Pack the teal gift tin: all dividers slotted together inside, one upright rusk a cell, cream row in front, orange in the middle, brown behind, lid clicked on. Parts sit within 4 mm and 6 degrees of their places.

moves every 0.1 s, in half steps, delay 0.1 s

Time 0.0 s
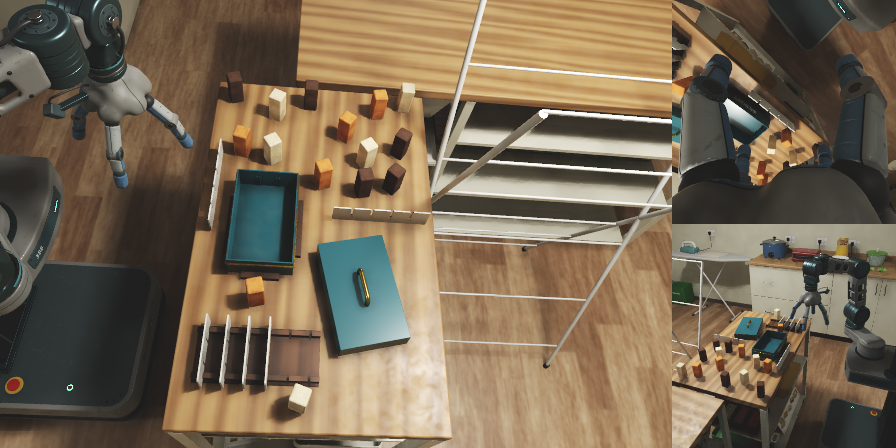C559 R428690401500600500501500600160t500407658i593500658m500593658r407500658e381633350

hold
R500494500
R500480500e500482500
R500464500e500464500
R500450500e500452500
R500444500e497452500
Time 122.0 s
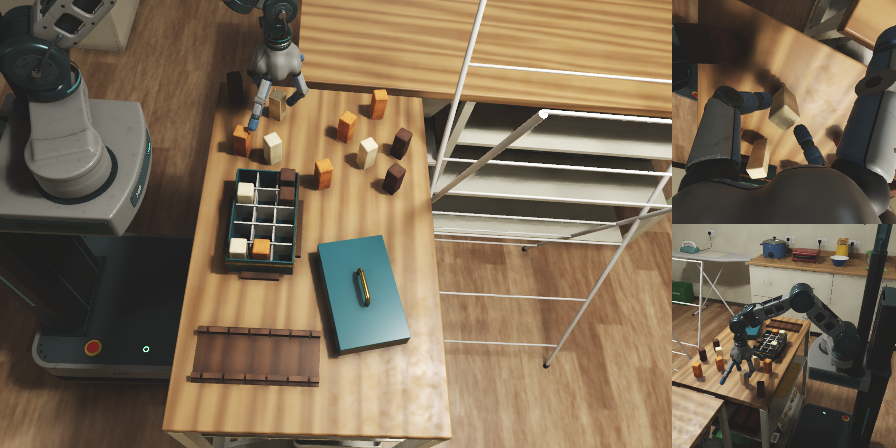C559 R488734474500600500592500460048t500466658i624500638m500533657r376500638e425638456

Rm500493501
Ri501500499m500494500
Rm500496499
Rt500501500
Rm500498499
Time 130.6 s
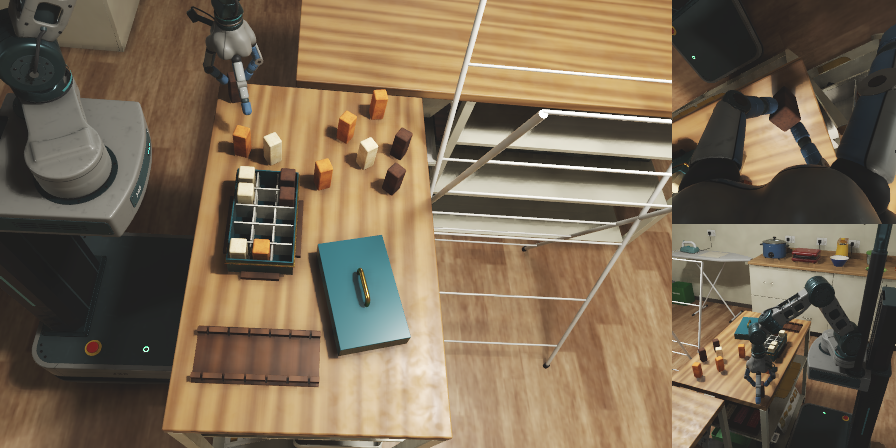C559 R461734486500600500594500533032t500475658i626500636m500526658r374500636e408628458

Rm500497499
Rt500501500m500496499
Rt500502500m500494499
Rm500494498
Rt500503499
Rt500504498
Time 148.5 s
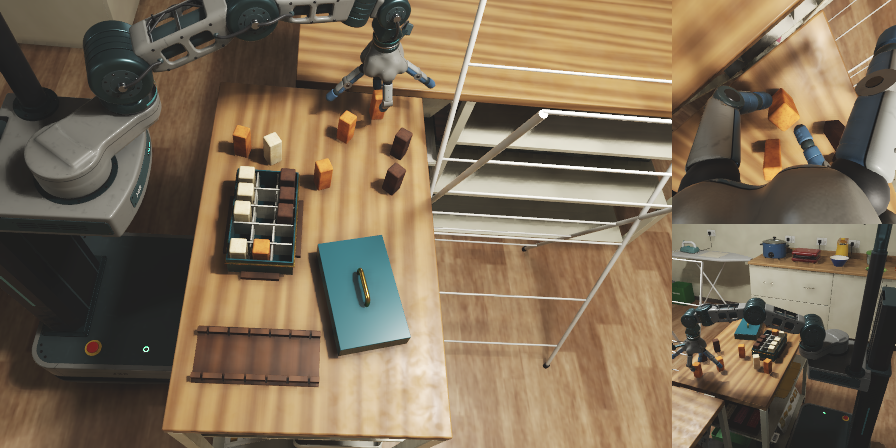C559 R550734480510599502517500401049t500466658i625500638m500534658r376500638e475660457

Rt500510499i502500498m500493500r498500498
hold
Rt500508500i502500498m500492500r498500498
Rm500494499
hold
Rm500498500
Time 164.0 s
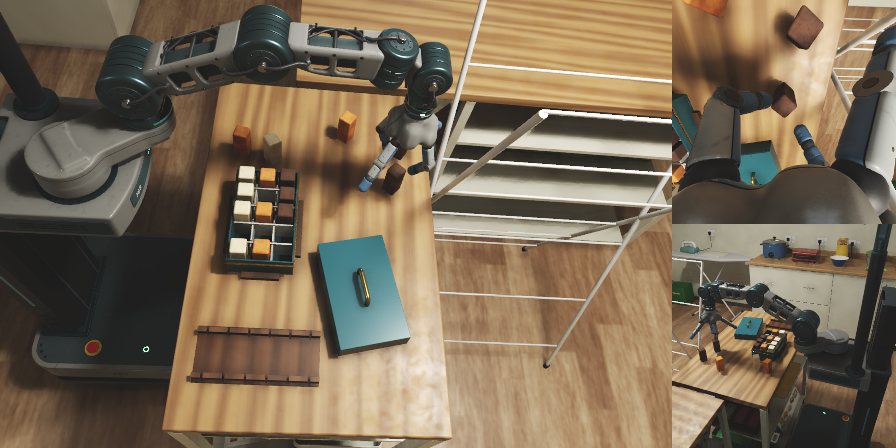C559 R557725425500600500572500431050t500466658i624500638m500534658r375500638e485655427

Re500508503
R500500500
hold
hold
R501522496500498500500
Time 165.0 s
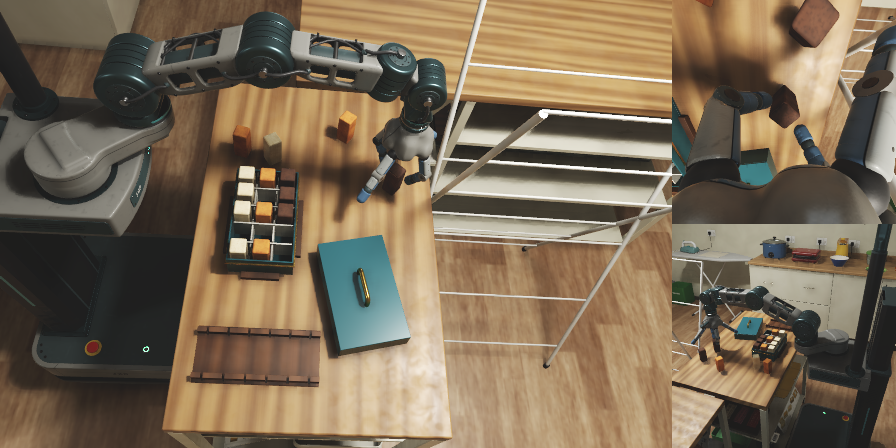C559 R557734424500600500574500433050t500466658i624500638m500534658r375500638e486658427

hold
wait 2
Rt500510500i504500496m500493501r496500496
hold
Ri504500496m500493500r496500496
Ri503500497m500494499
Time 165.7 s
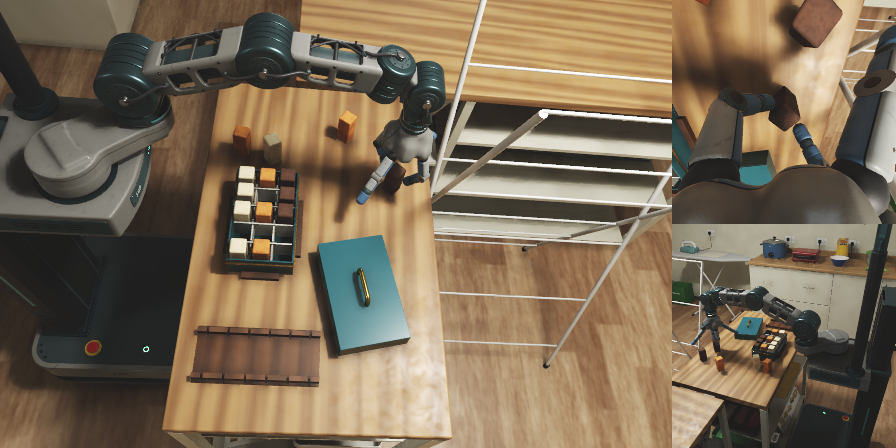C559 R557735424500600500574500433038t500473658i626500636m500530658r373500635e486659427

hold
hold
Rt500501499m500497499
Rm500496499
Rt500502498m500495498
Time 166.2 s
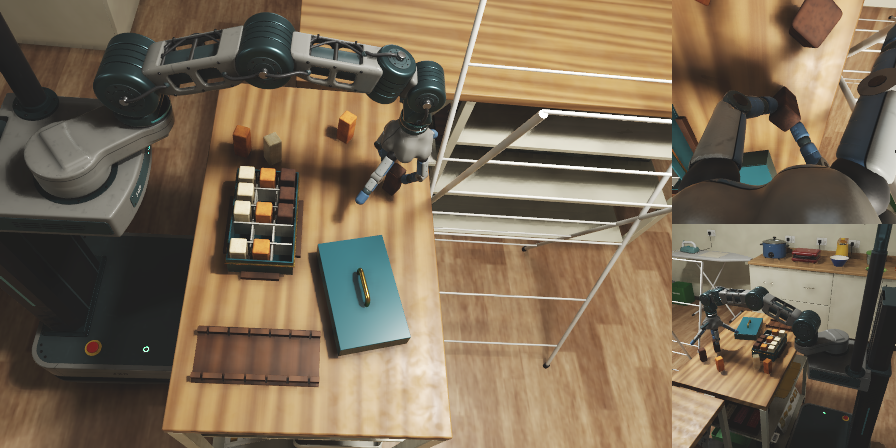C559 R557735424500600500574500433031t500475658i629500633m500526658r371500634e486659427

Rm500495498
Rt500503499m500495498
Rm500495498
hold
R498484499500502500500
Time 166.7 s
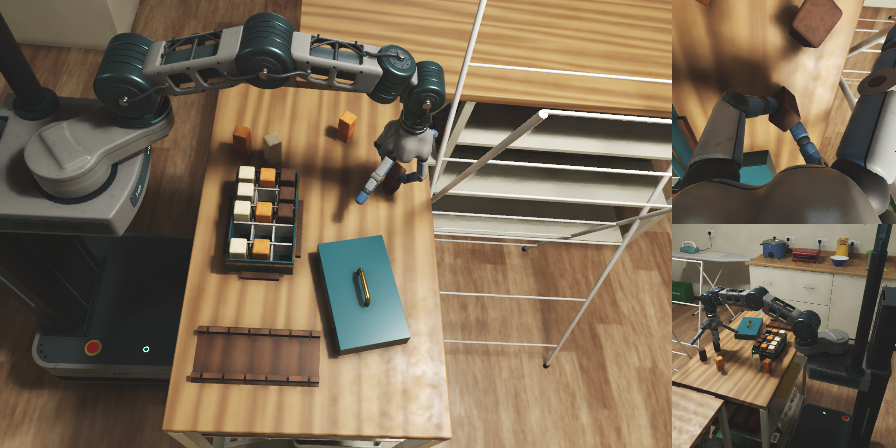C559 R557735424500600500574500433030t500475657i629500633m500524657r371500634e486659427

R497458498500508500500
R487432491500514500500
R474418478500522500500
R455422463500528500500e457452494
R439436448500530500500e446452493
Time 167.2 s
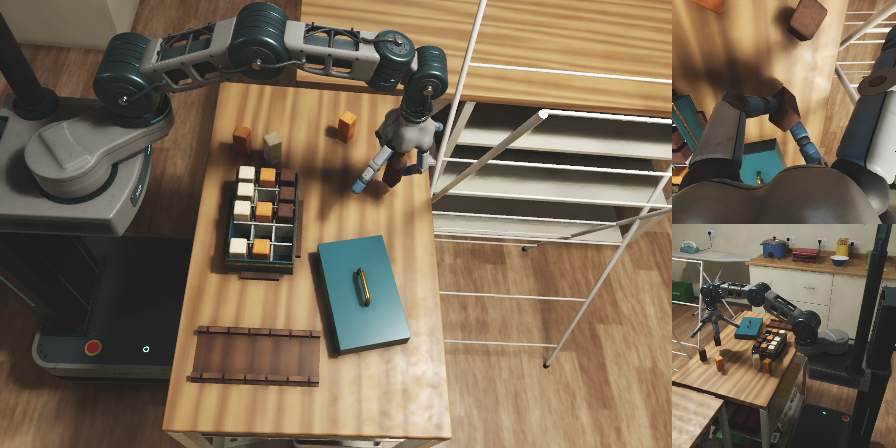C559 R555723422500600500567500426030t500475657i629500633m500524657r371500634e483652427

R426454439499528502500
R419468434500528503500
R419480431500528503500
R417490430499530502500
R417496430499530502500
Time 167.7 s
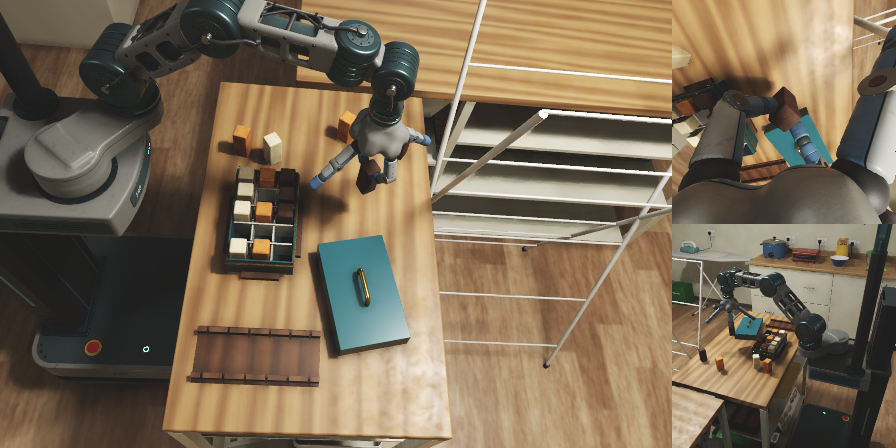C559 R536711406501600501546500411030t500475657i629500633m500524657r371500633e466640424

R416498432499528502500
R416500429500528503500
R416500429500530503500
R417500430499530502500
R419500431499528502500e456488485
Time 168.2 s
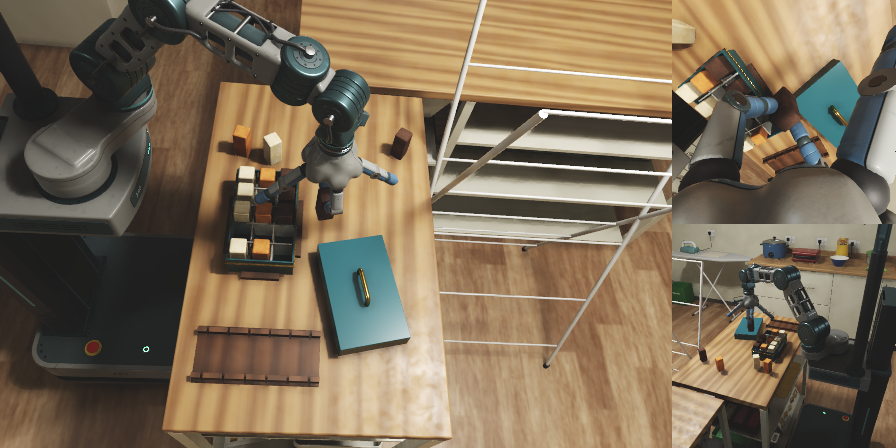C559 R515711388500600501520500402030t500475657i629500633m500524657r371500633e451631420

R423502436500526500500
R432504443500522500500
R453506459499516502500
R480506480
R495504496
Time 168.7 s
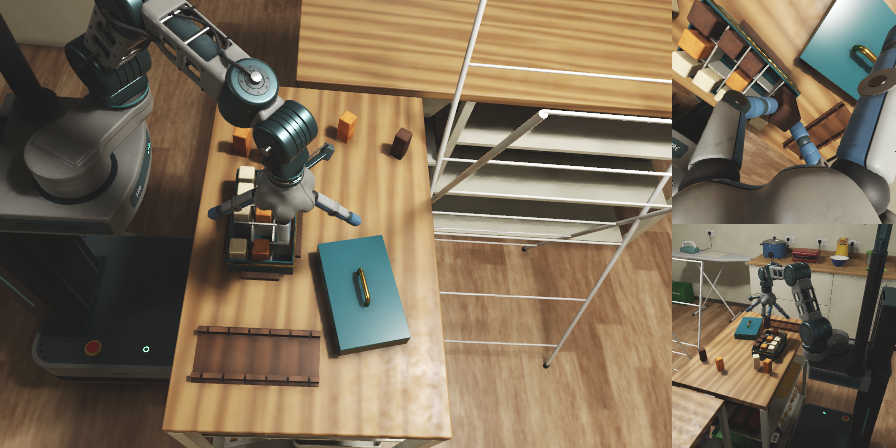C559 R496711373501600500499500400030t500475657i629500633m500524657r371500633e441628416

hold
hold
hold
R501508498
R502518497498500499500
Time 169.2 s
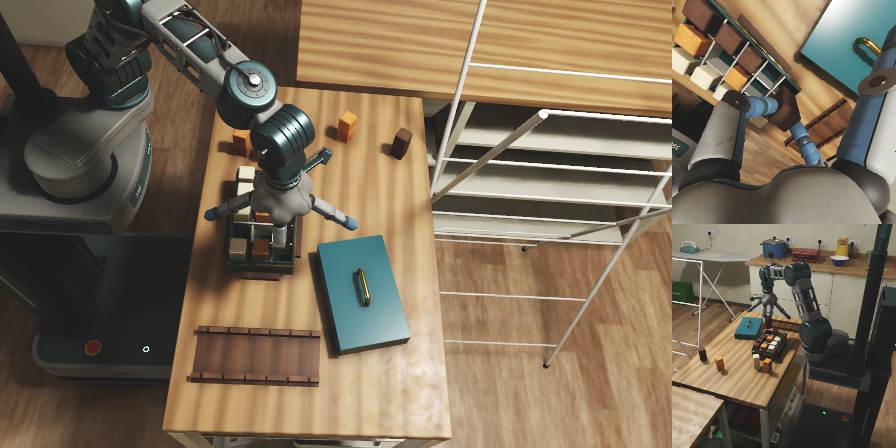C559 R496712372500600500498500400030t500475657i629500633m500524657r371500633e441628416

R502538497
R501554498500498497500
R501564498
R498566499498500499500
R499560502
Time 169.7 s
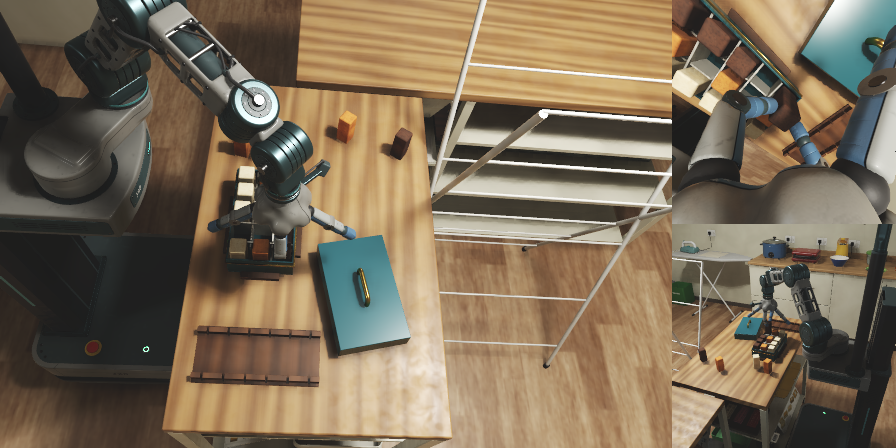C559 R496723372501600500499500400030t500475657i629500633m500524657r371500633e443631414

R499550502
R500530500
R501514498e498512499
R500504500
hold
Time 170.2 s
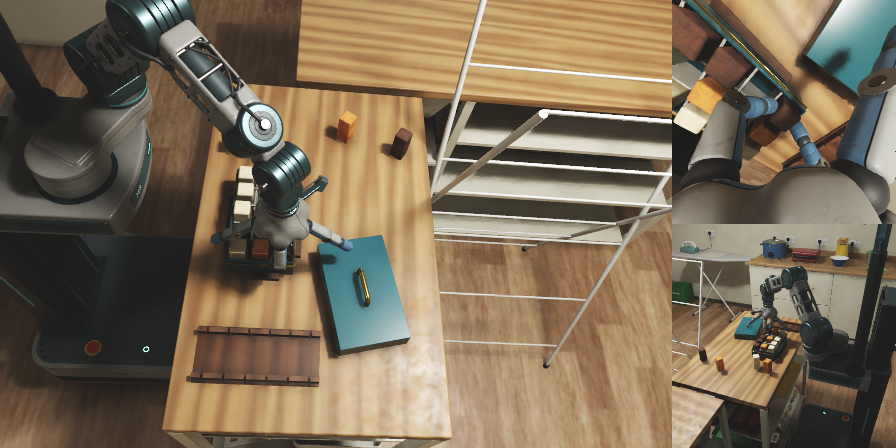C559 R496734372501600499499499400030t500475657i629500633m500524657r371500633e446634412

hold
hold
Rt500501500m500500501
Rt500500499m500499500
Rt500498500m500502500
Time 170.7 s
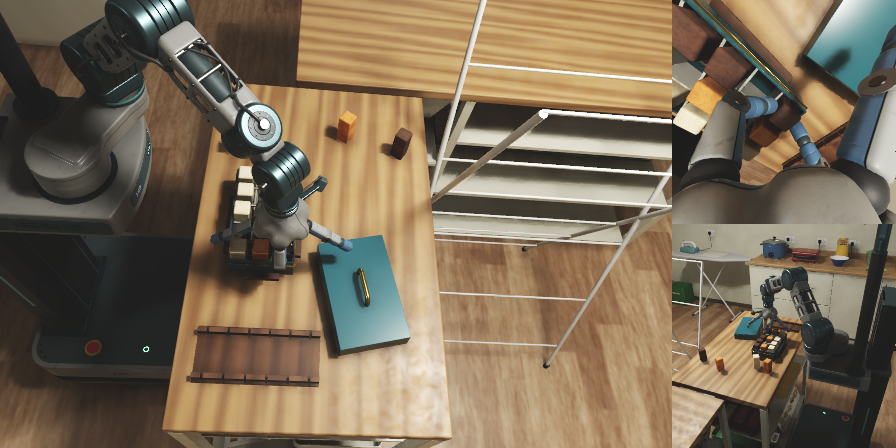C559 R496734372501600499499499400031t500475657i629500633m500525658r371500633e445635413

R500494500t500496500m500504499
R500468500t500491500i499500501m500509499r501500501
R505444506501498498500i497500503r503500503
R528442533501486496500t500495500i496500504
R553458563502476494500r503500503
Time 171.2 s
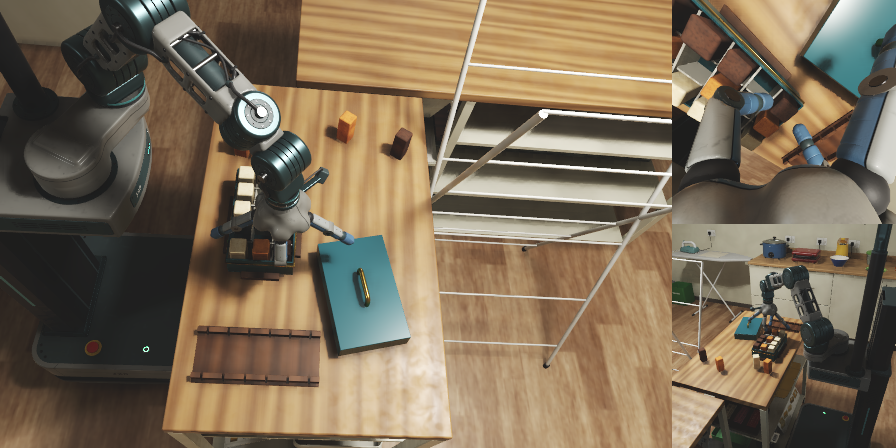C559 R497726373503600499500499400047t500467657i627500635m500533657r373500635e444632414

R569476582501470491500
R572488584501470491500
R573494587503468490500i499500501r501500501
R575498587504468491500
R574498586504470491500
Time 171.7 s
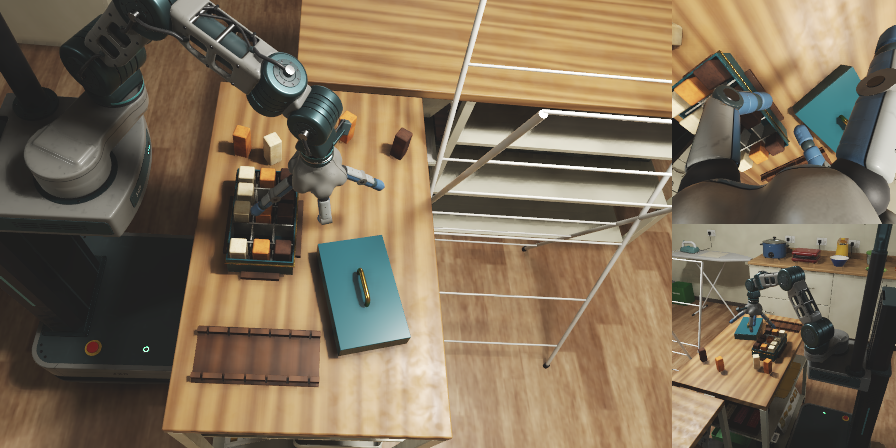C559 R515721395510599502527499404049t500466657i625500637m500534657r375500638e447632421

R574500586504470491500e530522520
R573500587505470489500e531528518
R573500587505470489500e538526515
R574500586507470490500
R575502584507468490500
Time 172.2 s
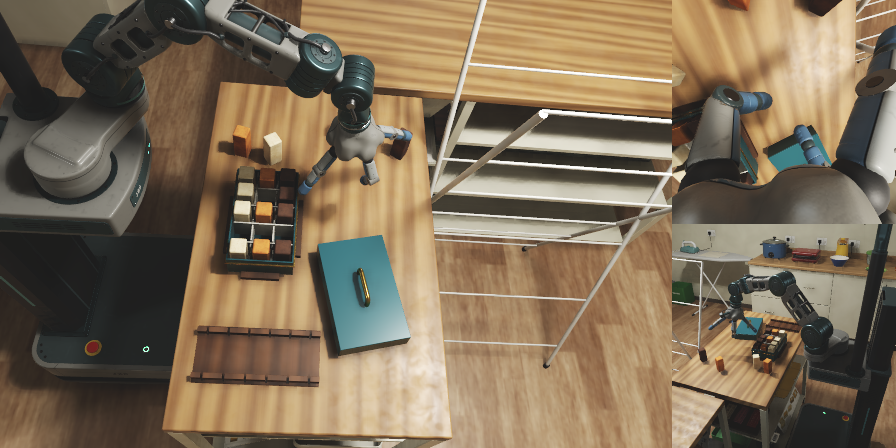C559 R534721418516598509552499415049t500466657i624500638m500534657r376500638e456637426

R574502586507468490500
R574502586509470491500
R577504585507470493500
R574508581507470493500
R565514574507474493500
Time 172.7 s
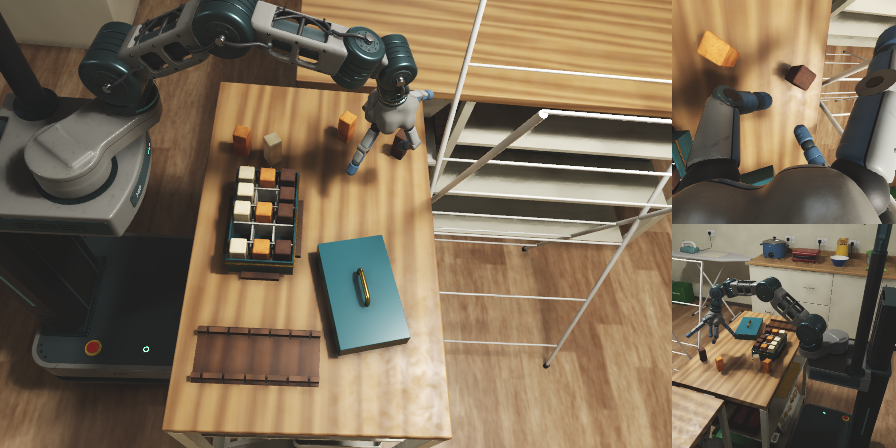C559 R554722441517597519574500433049t500466657i624500638m500534657r376500638e471645429

R552518558507480493500
R531514532505488496500
R513508509504496498500
hold
hold
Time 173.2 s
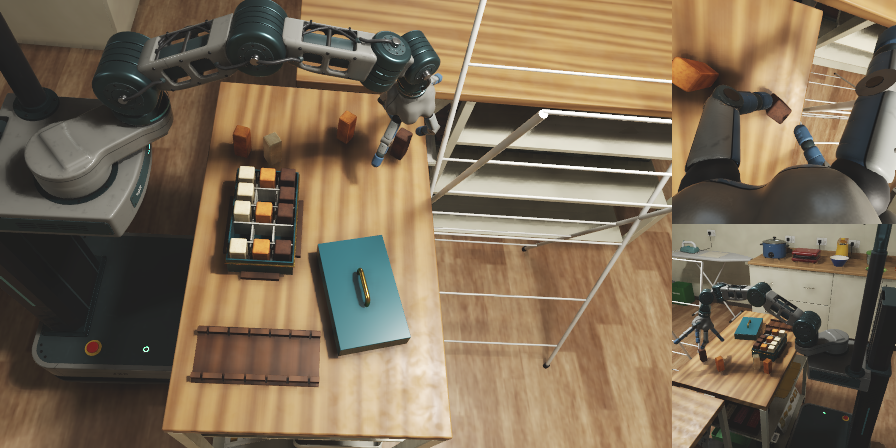C559 R563725451517595525582500442049t500466657i624500638m500534657r376500638e482653428

hold
R501522496501498498500
R500542493501496498500e502528501
R502548494e503530502
R502538497500498500500e504518501
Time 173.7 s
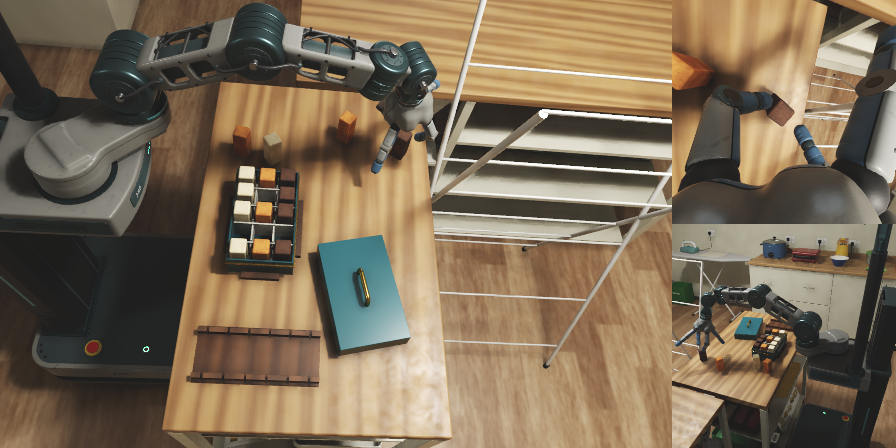C559 R563730450518595526583500444049t500466657i624500638m500534657r376500638e483655428

R501524498
hold
R500502500
R498500499
hold
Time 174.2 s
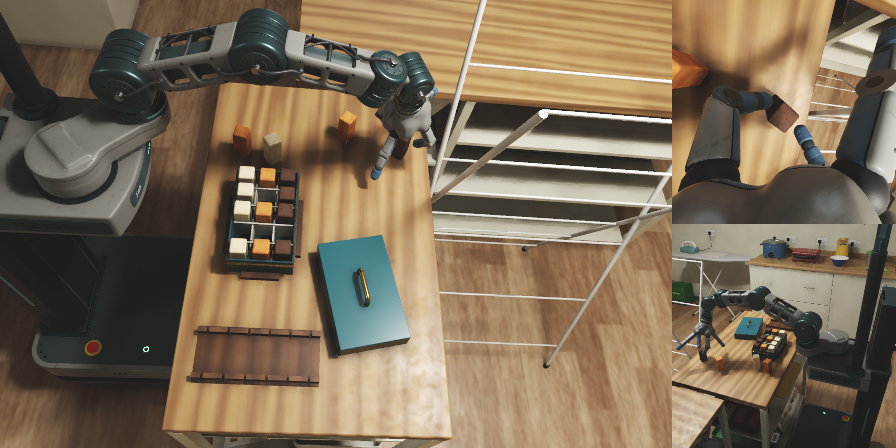C559 R563735450518595526583500444049t500466657i624500638m500534657r376500638e483658428

R500500500
hold
Rt500510500i502500498m500494501r498500497
hold
Ri502500498m500494501r498500498
Rm500494500
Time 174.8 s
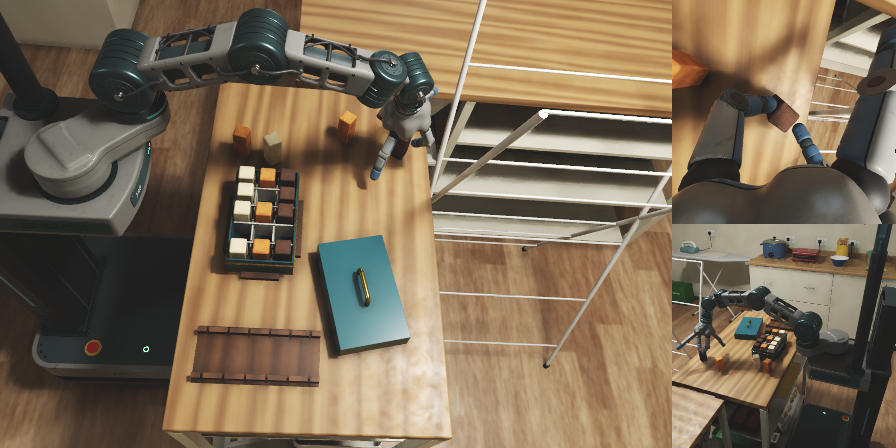C559 R563735450518595526583500444036t500474657i626500636m500530658r376500637e483658428

hold
hold
Rm500497499
Rm500496498
Rm500495498
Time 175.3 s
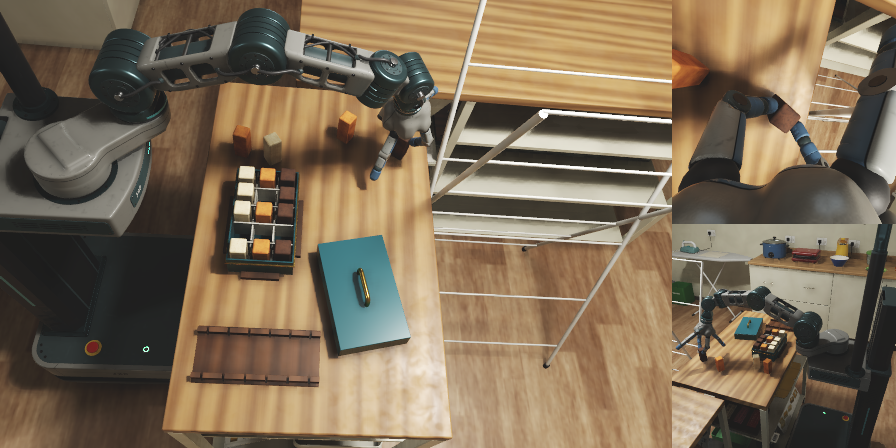C559 R563735450518595526583500444031t500475657i626500636m500526658r373500635e483658428

Rt500501500m500494498
Rt500502500m500494498
Rt500503500
hold
R500494500
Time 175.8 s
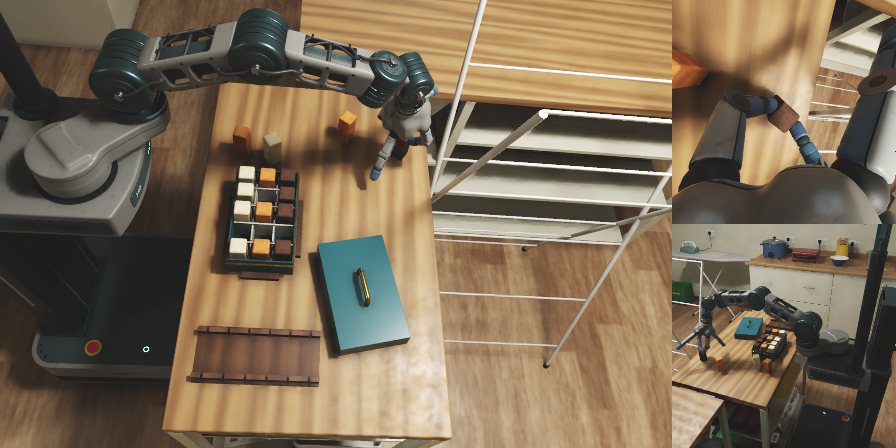C559 R563735450518595526583500444030t500475658i626500636m500523657r373500635e483658428

R498472499500498500500
R495444494500494500500
R481422479500488500500
R465416463500484500500
R447428447500482500500
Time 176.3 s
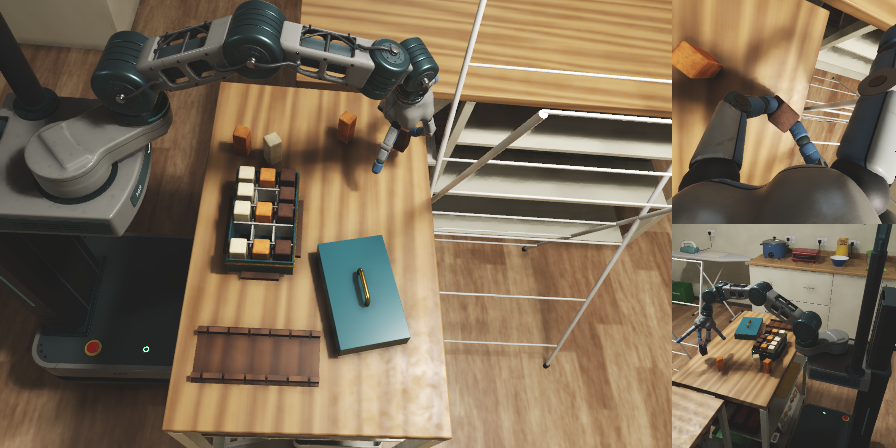C559 R561722447516595527586500449030t500475659i626500636m500523657r373500636e482653426

R434446435502482501500e455458467
R424464428500482503500
R422478424500482503500
R420488422500480503500
R422494421500480503500
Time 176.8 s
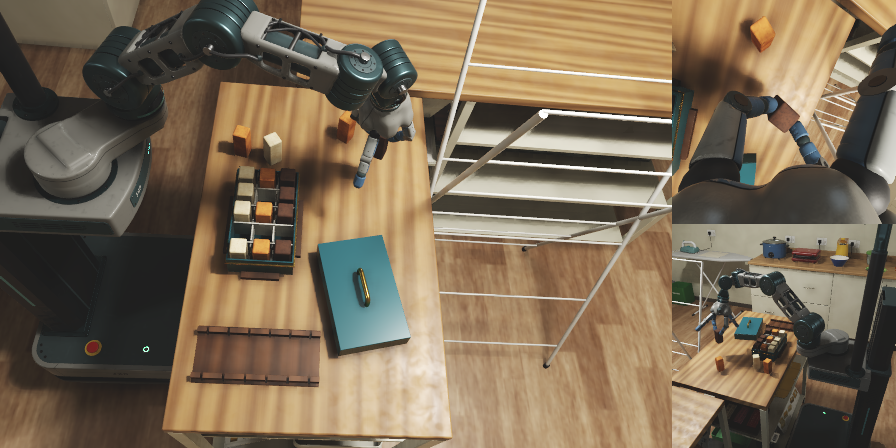C559 R543711430512595529593499463030t500475659i626500636m500523657r373500636e470641419

R422498421500482503500
R420502420500482503500
R419502421500482503500e461496469
R419502421500482500500
R420502422499482502500
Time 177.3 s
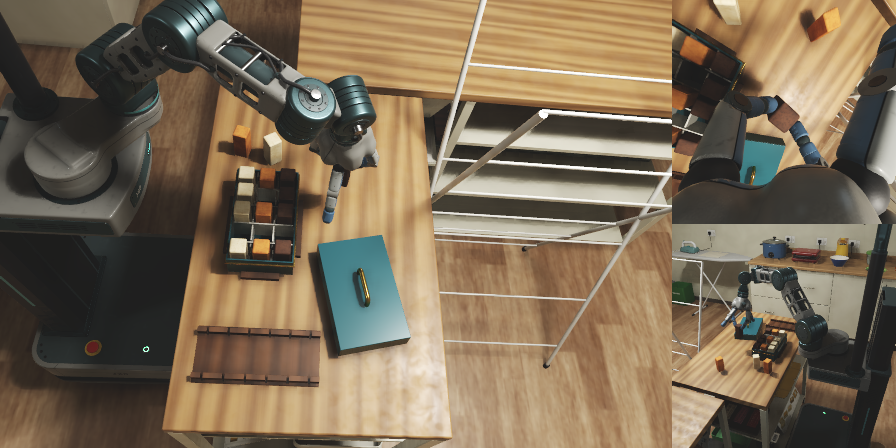C559 R523711409507595531598500479030t500475659i626500636m500523657r373500636e458637411

R420500422500482503500
R422502421500482503500
R422504421500482503500
R429504431499484502500
R443506442499488502500
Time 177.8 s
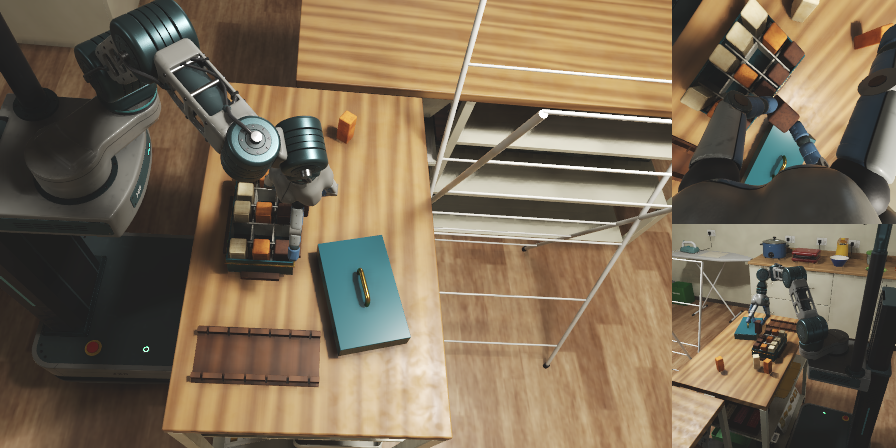C559 R502711389502595532600500495030t500475659i626500636m500523657r373500636e449636403

R467506467
hold
R498502499
R500502500
hold
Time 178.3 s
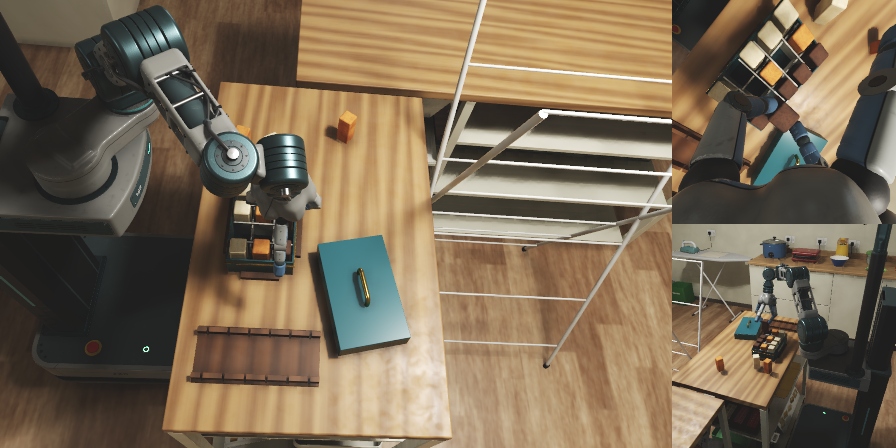C559 R496712383500595532600500499030t500475659i626500636m500523657r373500636e446637400

hold
hold
R502506497499500504500
R505516494500498507500
R506536495501498506500e515532486
R503554500
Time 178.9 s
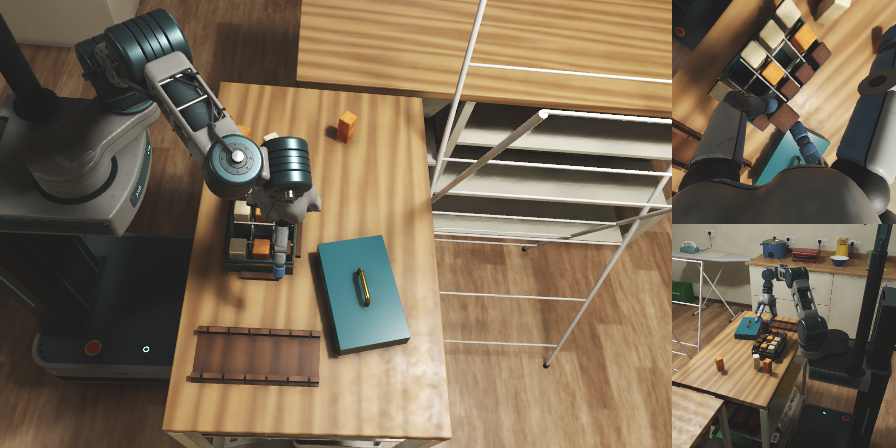C559 R497714383497595531600503499030t500475659i626500636m500523657r373500636e447638399

R499566502
R499568502
R501560498
R501548498
R500530500
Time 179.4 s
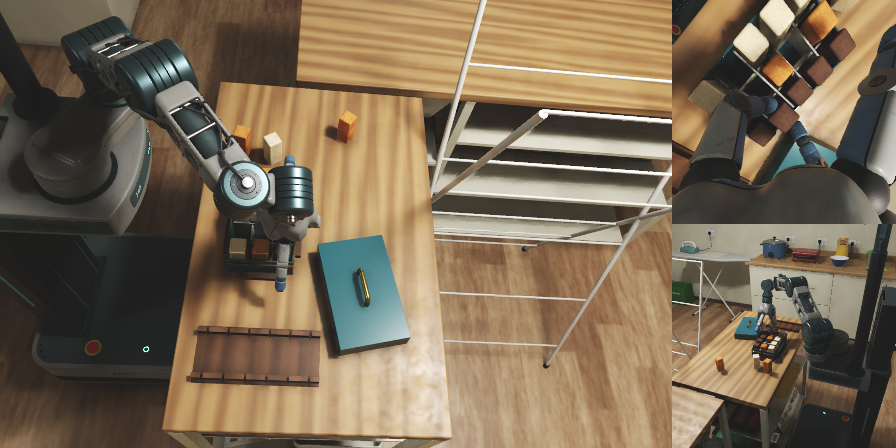C559 R497729382496595532600504500030t500475659i626500636m500523657r373500636e447651398

R500516500
hold
hold
hold
Rt500501499m500501500
